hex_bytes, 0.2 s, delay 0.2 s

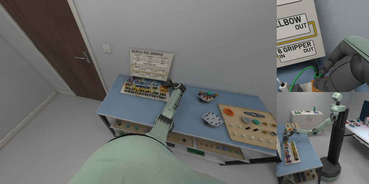R 277 703 699, -55 73 41, 64 5 76, 0, tips 23 43 148, 22 67 150, 8 54 75, -14 52 67. Base. Head -8 50. Camera 778, 0 76 65, 100 0 0

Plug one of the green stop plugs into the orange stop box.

7E97FC819800800800FF5800800800800800800800800800800800800800800800800800
